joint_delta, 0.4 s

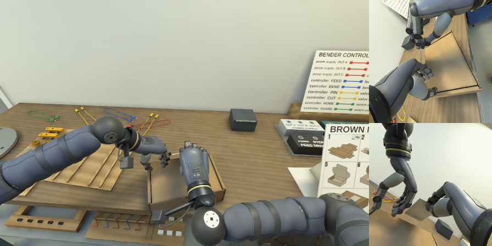R joints 53 28 -89 128 -41 -88 84, 500 -1 1058, 84 13 -53, 52 8 85, 0, tips 15 41 124, 20 51 126, 4 52 125, -12 47 121, -28 48 109. L joints 63 44 -64 111 74 -65 -4, 504 91 991, 4 2 -100, -44 90 0, 30, tips 15 -24 124, 21 -69 126, 4 -70 125, -12 -70 122, -27 -72 109. Torso joints 731. Base. Camera 137 0 1456, 79 -1 -61, -1 -100 0

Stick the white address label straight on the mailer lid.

R448509445498413492537500t502520492i500487494m500494497r500499500l500500500 L524473504491487477545501t500500500i500500500m500500500l500500500 B500500500
